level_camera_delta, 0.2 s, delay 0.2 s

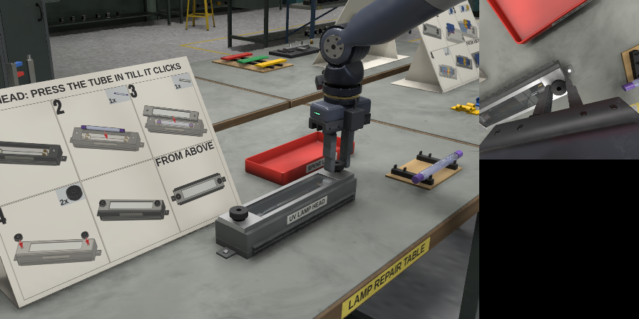R 183 394 967, 0 100 0, 83 0 56, 28. Base. Camera 1316, 0 37 93, 100 0 0

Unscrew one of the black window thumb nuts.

R500499501500500500514 B500500500
